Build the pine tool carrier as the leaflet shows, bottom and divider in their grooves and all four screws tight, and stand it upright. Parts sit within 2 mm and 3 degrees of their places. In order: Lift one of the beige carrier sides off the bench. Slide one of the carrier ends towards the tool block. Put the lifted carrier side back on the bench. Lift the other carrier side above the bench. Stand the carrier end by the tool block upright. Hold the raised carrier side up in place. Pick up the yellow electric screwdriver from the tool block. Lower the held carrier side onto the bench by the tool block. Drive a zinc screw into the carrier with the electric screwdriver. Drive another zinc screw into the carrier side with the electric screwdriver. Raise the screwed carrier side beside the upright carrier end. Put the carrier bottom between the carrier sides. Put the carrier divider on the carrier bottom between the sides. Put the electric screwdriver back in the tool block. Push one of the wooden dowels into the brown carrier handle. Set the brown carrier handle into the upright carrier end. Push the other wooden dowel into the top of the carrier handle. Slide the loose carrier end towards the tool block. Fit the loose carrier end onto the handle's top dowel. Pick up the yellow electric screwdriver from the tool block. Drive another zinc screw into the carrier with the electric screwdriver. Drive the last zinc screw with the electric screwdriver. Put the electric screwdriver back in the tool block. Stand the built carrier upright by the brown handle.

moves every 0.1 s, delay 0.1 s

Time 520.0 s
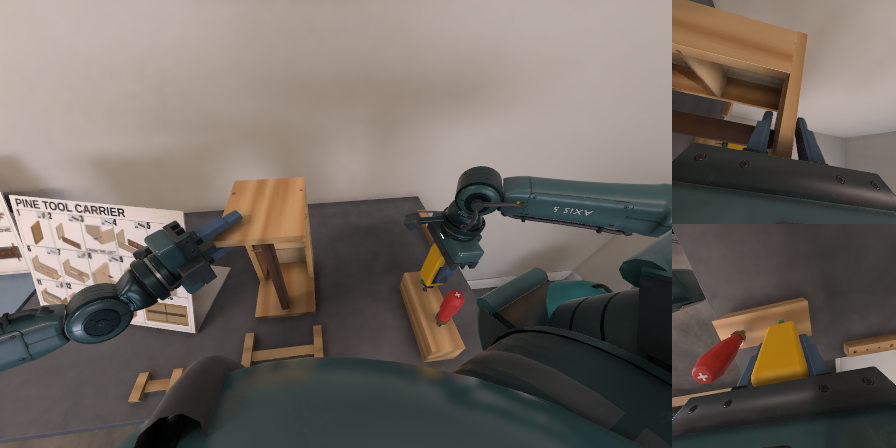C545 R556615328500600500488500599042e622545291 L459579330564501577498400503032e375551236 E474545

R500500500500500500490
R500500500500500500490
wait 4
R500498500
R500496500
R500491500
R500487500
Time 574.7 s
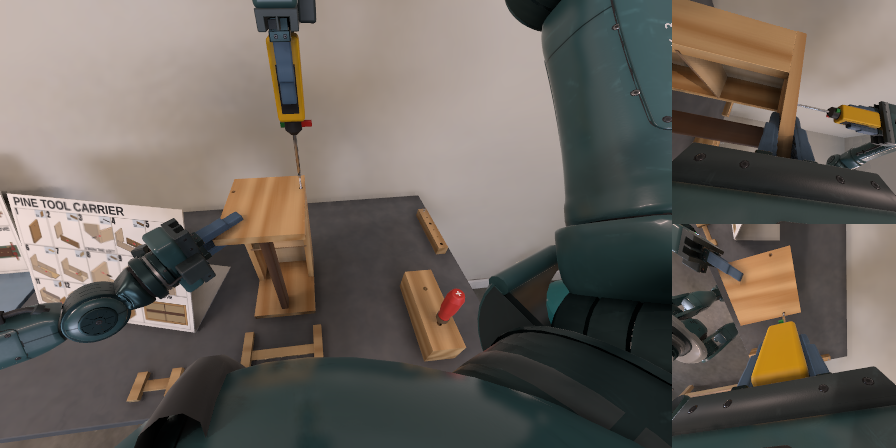C545 R484534352501600500490500599042e552497324 L459577330564501577498400503015e375550236 E474545

R499501499
R500501500
R500501500
R500501500
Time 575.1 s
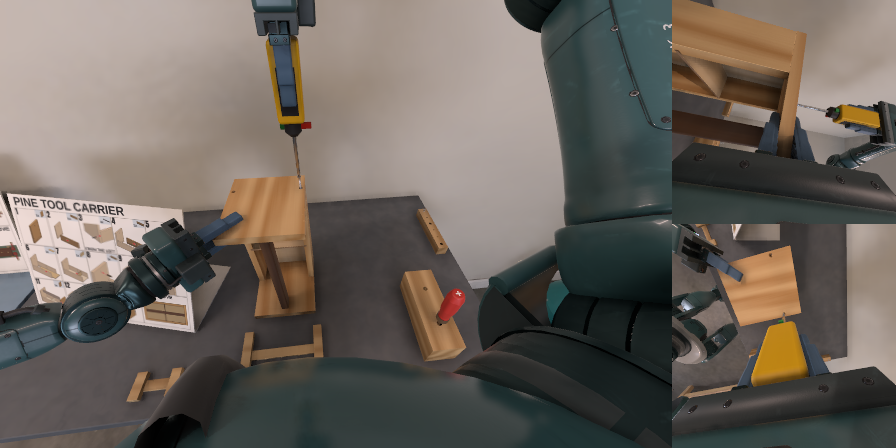C545 R483534352501600500490500599042e552497324 L459577330564501577498400503015e375550236 E474545

R500501500
R500501500
R500501500
R500501500
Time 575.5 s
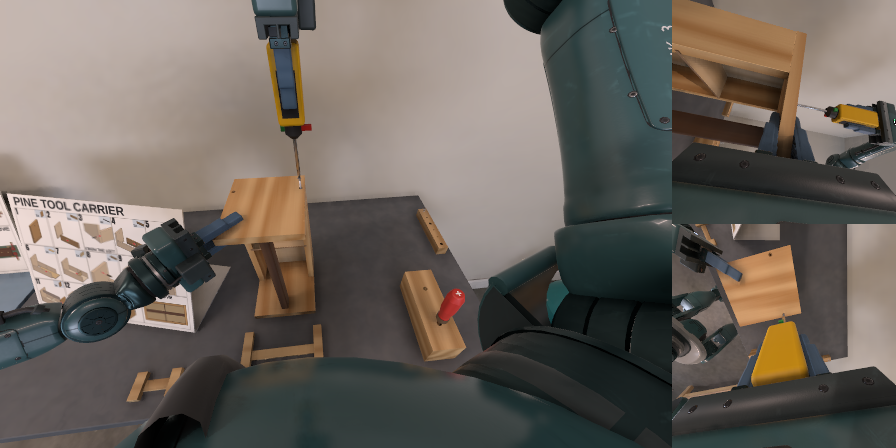C545 R483535352502600500490500599042e552497324 L459577330564501577498400503015e375550236 E474545

R500501500
R500501499
R500501499
R500501500
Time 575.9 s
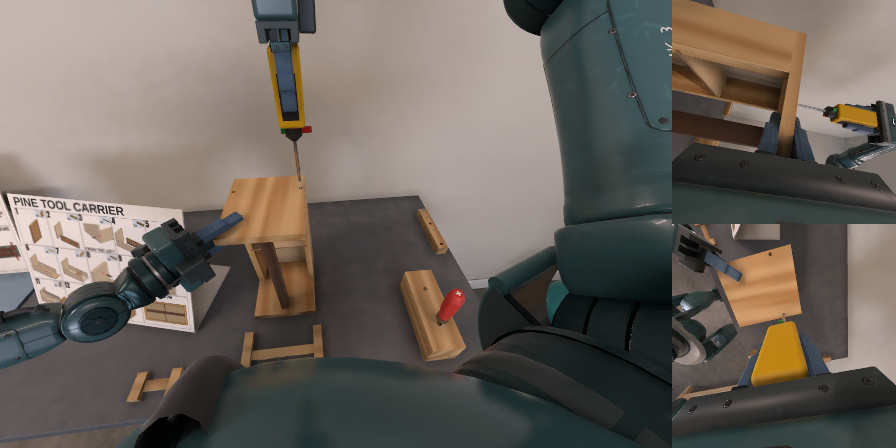C545 R483536351502600500490500599042e552498325 L459577330564501577498400503015e375550236 E474545

hold
R500501500
R500501500
R500501500
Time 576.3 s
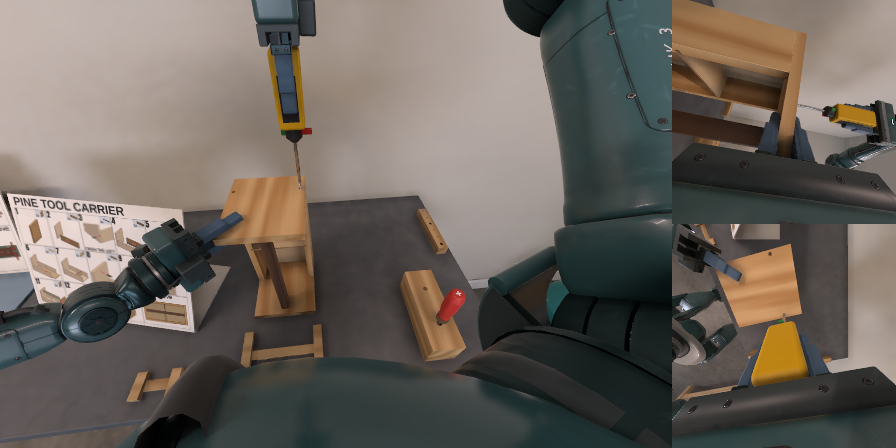C545 R483537352501600500490500599042e552498325 L459577330564501577499400503015e375550236 E474545

R500501500
hold
hold
R500499500
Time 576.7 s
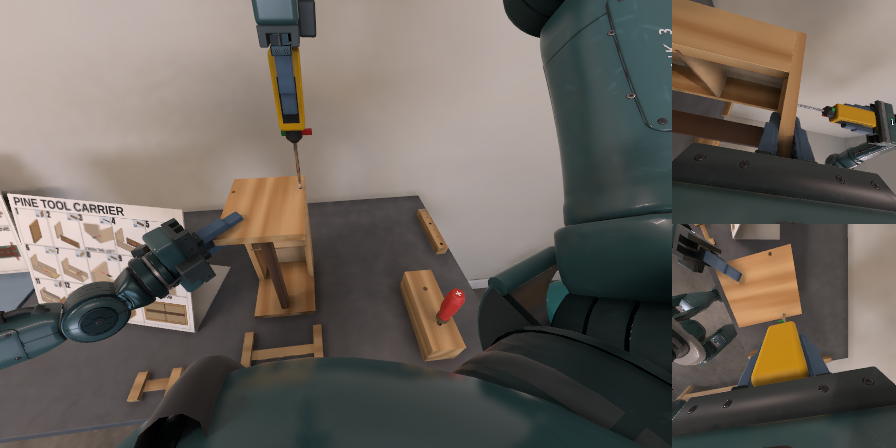C545 R483537352501600500490500599042e552498325 L459577330564501577498400503015e375550236 E474545

hold
hold
hold
hold
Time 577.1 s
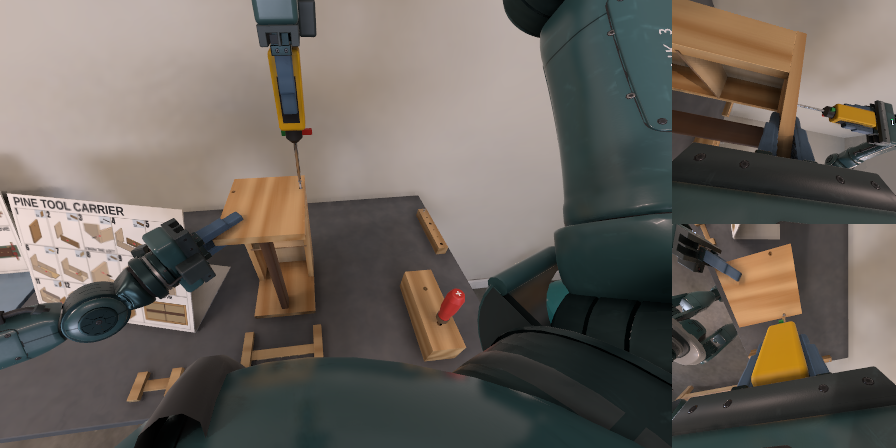C545 R483537352502600500490500599042e552498325 L459577330564501577498400503015e375550236 E474545

hold
R500500500
hold
hold
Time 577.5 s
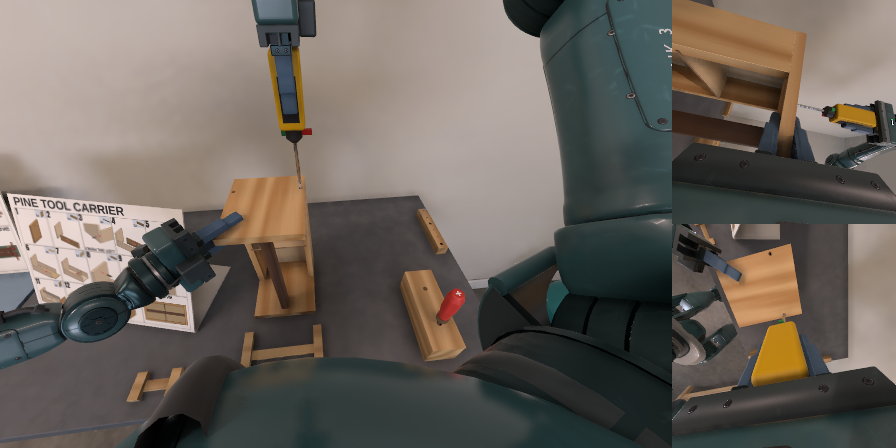C545 R483537351501600500490500599042e552498325 L459577330564501577499400503015e375550236 E474545

hold
R500501500
hold
hold
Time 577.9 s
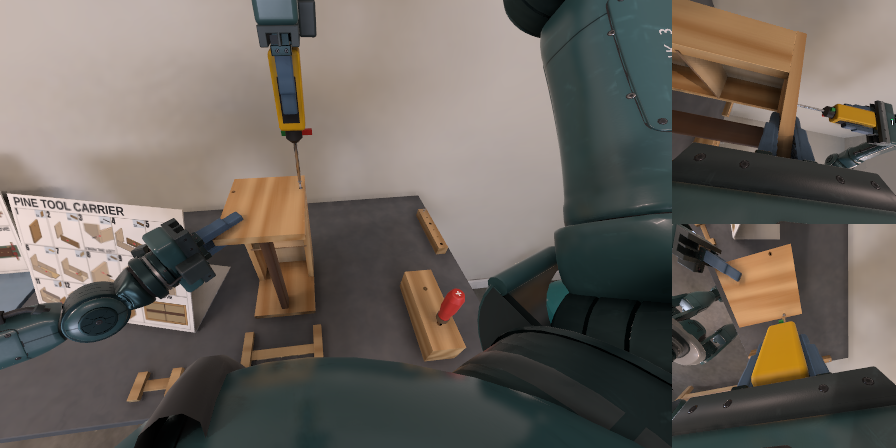C545 R483537351501600500490500599042e552498325 L459577330564501577499400503015e375550236 E474545

R500500501
hold
hold
hold
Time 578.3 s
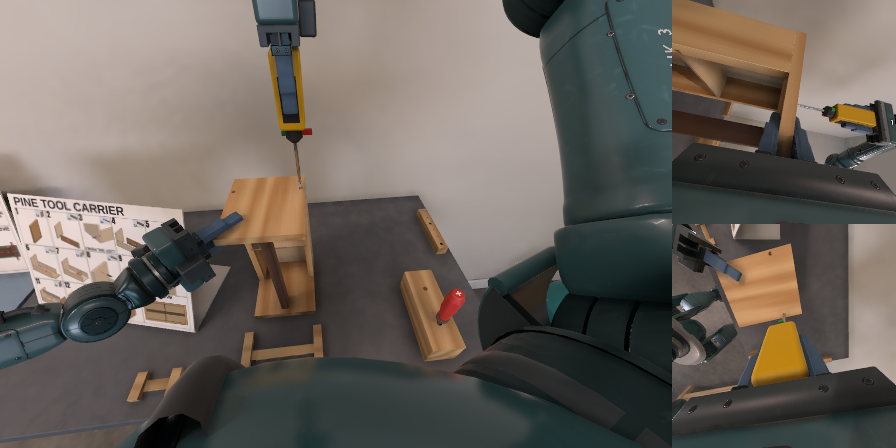C545 R483537352501600500490501599042e552498325 L459577330564501577498400503015e375550236 E474545

hold
hold
hold
hold
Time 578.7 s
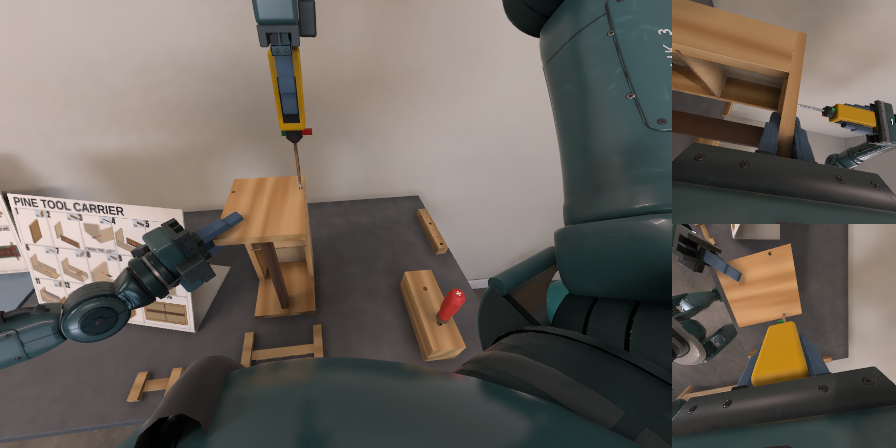C545 R483537352501600500490500599042e552498325 L459577330564501577498400503015e375550236 E474545

hold
hold
R500499500
R500498500
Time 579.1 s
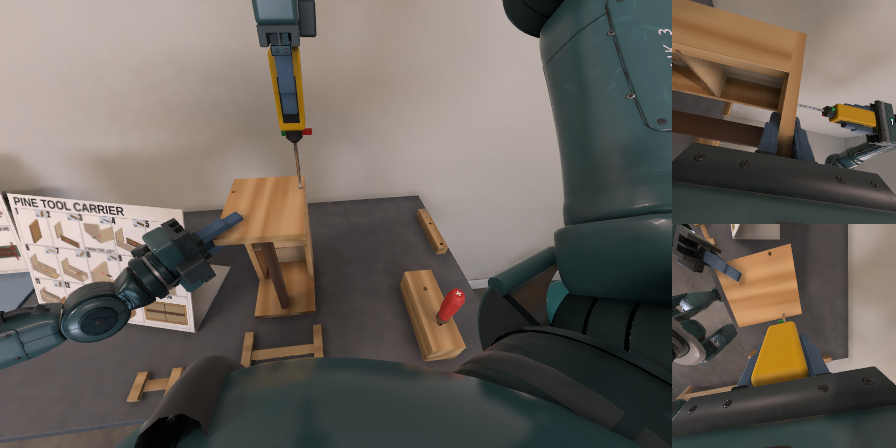C545 R483537352502600500490500599042e552498325 L459577330564501577498400503015e375550236 E474545

R500497500
R500496500
R500496500
hold
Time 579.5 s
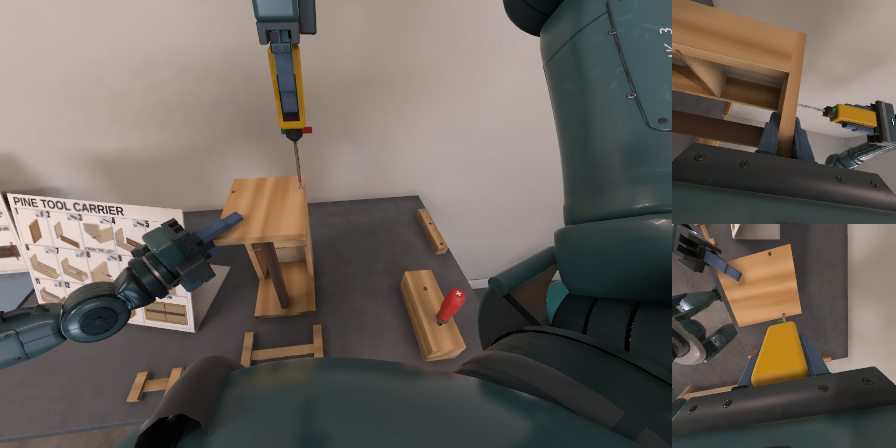C545 R483536352502600500490500599042e552498325 L459577330564501577498400503015e375550236 E474545

hold
hold
hold
hold
hold
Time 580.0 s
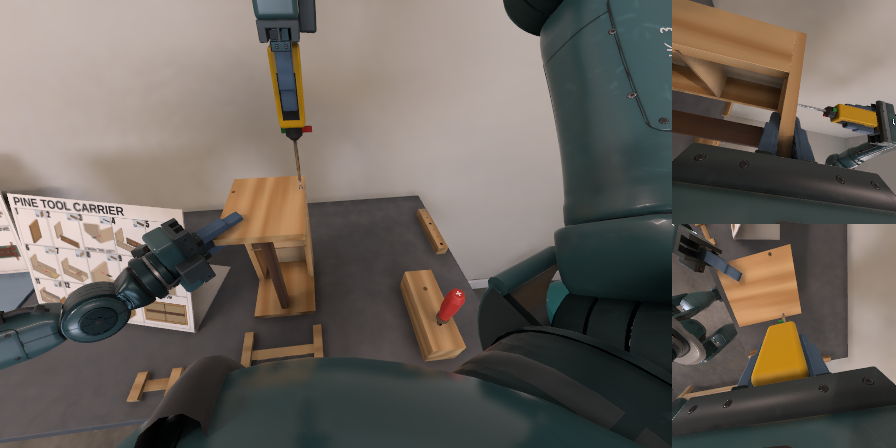C545 R483536352502600500490500599042e552498325 L459577330564501577499400503015e375550236 E474545

hold
hold
hold
hold
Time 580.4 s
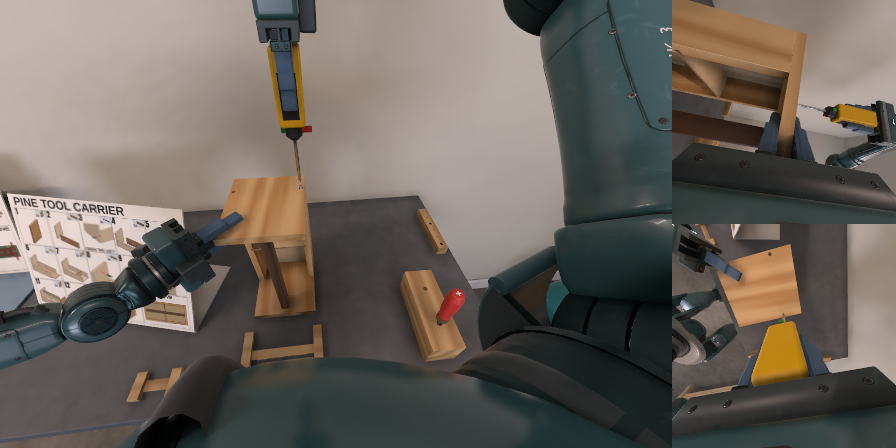C545 R483536352502600500490500599042e552498325 L459577330564501577498400503015e375550236 E474545

hold
hold
hold
hold
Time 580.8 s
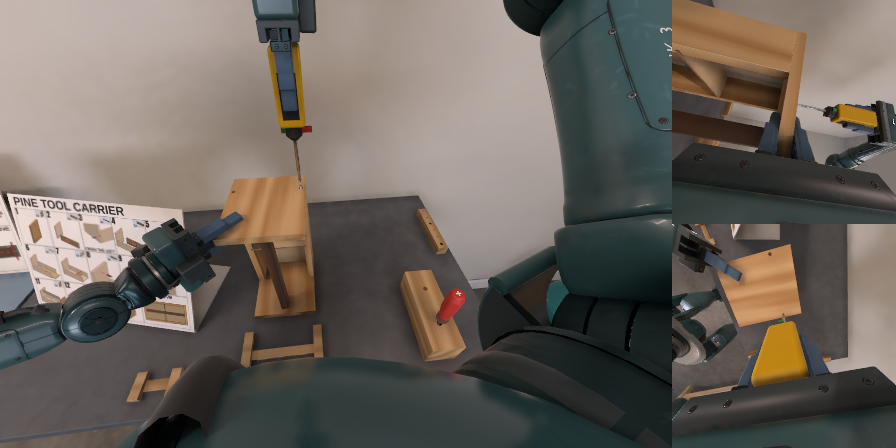C545 R483536352502600500490500599042e552498325 L459577330564501577498400503015e375550236 E474545

hold
hold
hold
hold
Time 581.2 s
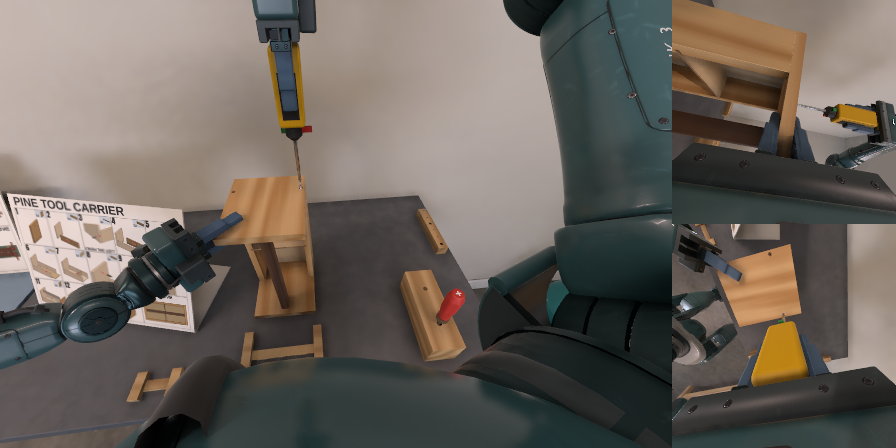C545 R483536352502600500490500599042e552498325 L459577330564501577499400503015e375550236 E474545

hold
hold
hold
hold
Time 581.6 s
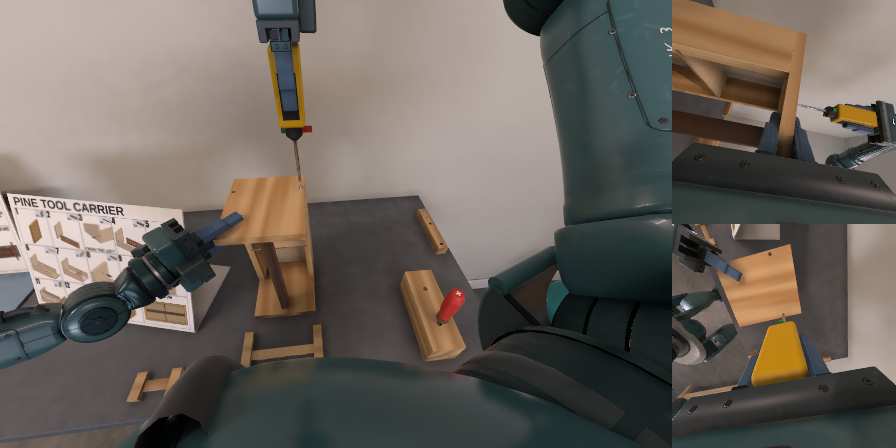C545 R483536352502600500490500599042e552498325 L459577330564501577499400503015e375550236 E474545

R499499499
hold
hold
hold
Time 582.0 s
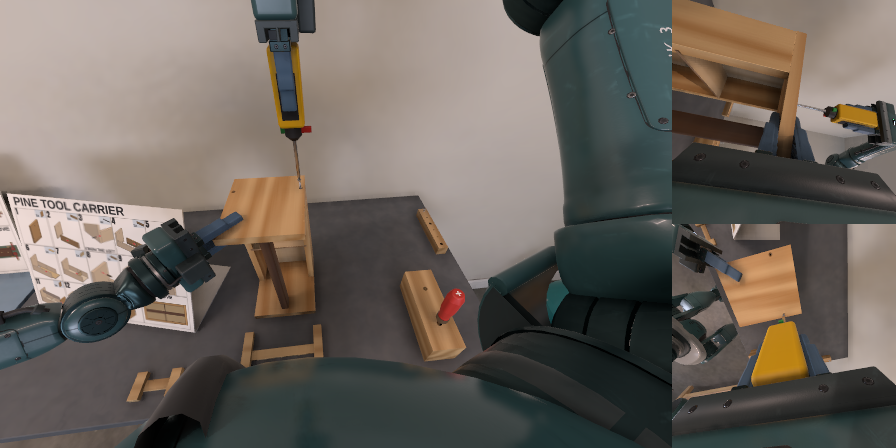C545 R483536351502600500490500599042e552498325 L459577330564501577499400503015e375550236 E474545

hold
hold
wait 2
R501499500
hold
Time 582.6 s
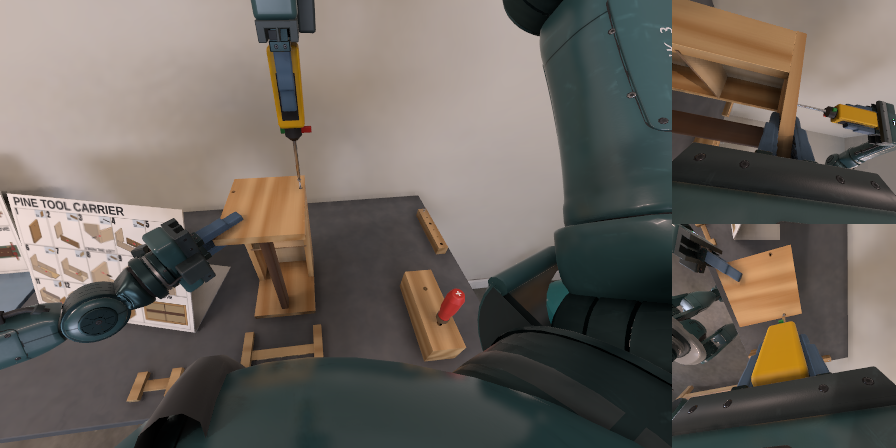C545 R483536351502600500490500599042e552498325 L459577330564501577499400503015e375550236 E474545

R499499500500500499500
hold
hold
hold
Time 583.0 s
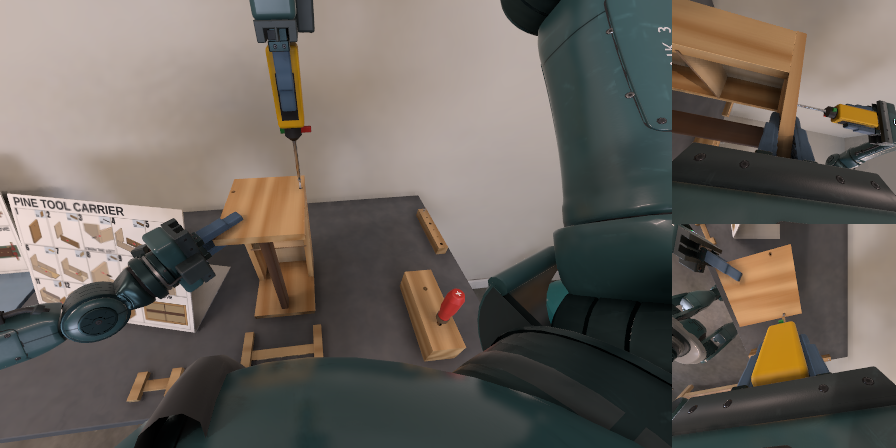C545 R483536351502600500490500599042e551497325 L460577330564501577498400503015e375550236 E474545

hold
hold
hold
hold
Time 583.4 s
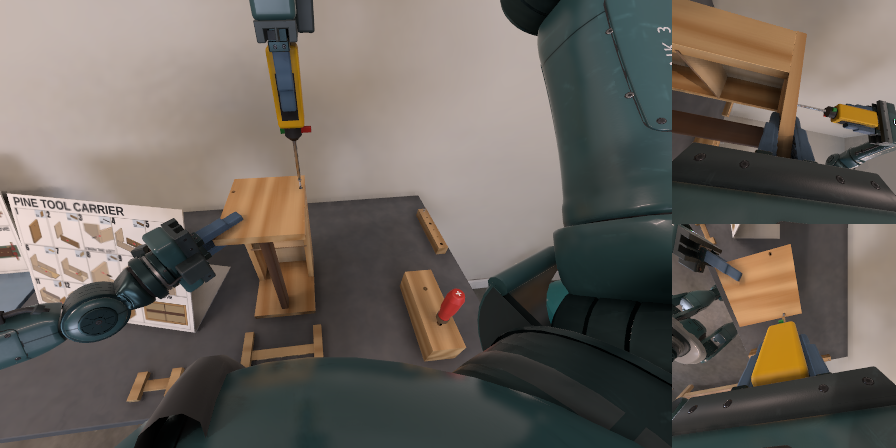C545 R483536351502600500490500599042e551497325 L459577330564501577499400503015e375550236 E474545

hold
hold
hold
hold
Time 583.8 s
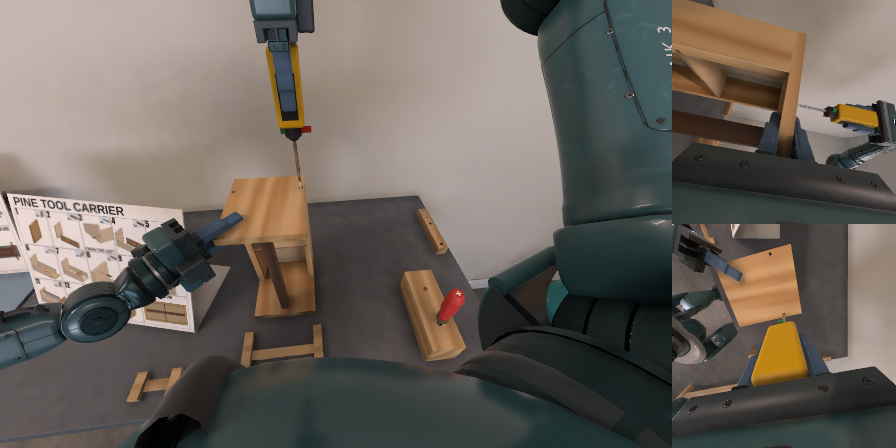C545 R483536351502600500490500599042e551497325 L459577330564501577499400503015e375550236 E474545

hold
hold
hold
hold
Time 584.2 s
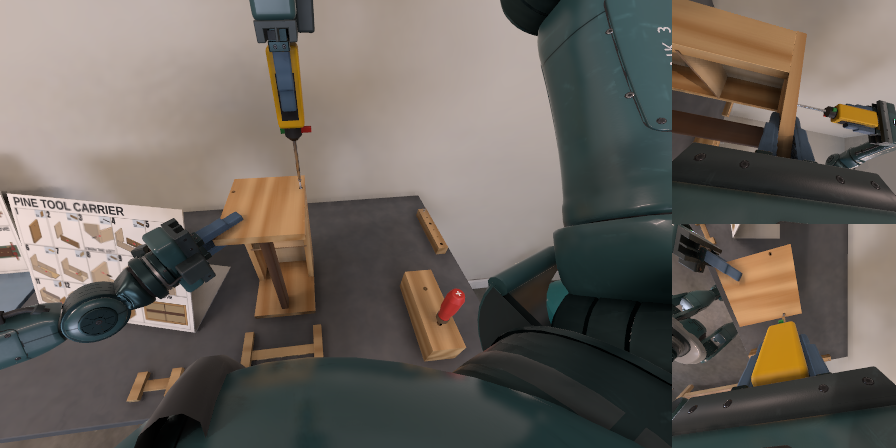C545 R483536351502600500490500599042e551497325 L459577330564501577499400503015e375550236 E474545

hold
hold
hold
hold
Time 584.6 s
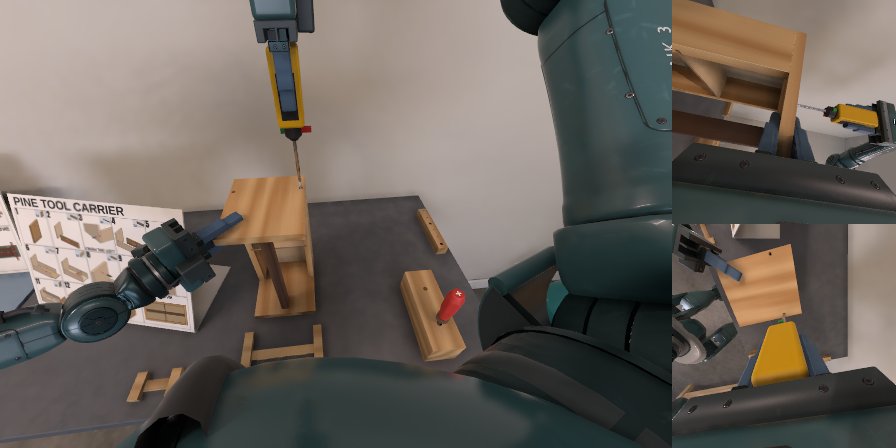C545 R483536351502600500490500599042e551497325 L459577330564501577499400503015e375550236 E474545

hold
hold
R500500500
R500501500
